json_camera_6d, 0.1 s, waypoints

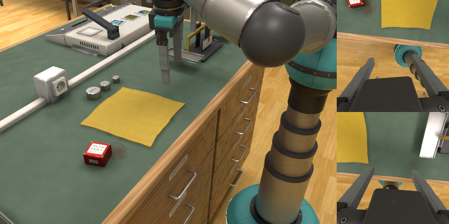R 59 -258 1068, 0 82 57, 51 -49 70, 80. L 9 -105 769, 5 76 65, 31 -63 71, 80. Camera 602, 0 -82 -57
{"right": {"position": [0.059, -0.258, 1.068], "rotation": [-0.859, -0.290, 0.422, 0.512, -0.494, 0.703], "gripper": 0.080}, "left": {"position": [0.009, -0.105, 0.769], "rotation": [-0.949, -0.164, 0.267, 0.309, -0.633, 0.710], "gripper": 0.080}}

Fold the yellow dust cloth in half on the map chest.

{"right": {"position": [0.059, -0.257, 1.068], "rotation": [-0.859, -0.290, 0.422, 0.511, -0.495, 0.702], "gripper": 0.080}, "left": {"position": [0.002, -0.091, 0.781], "rotation": [-0.962, -0.128, 0.243, 0.265, -0.663, 0.700], "gripper": 0.080}}
